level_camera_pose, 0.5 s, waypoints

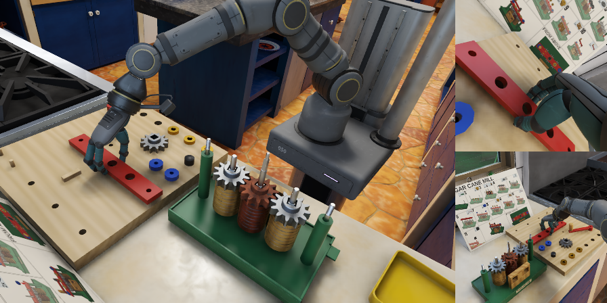R -189 430 483, 0 100 0, -61 0 -79, 32, tips 14 16 105, 18 60 105, 4 61 105. Base. Camera 471, 7 61 79, 99 -11 0
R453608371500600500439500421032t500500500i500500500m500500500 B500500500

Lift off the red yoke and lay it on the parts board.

R453608371500600500439500421034t500498500i500502500m500502500
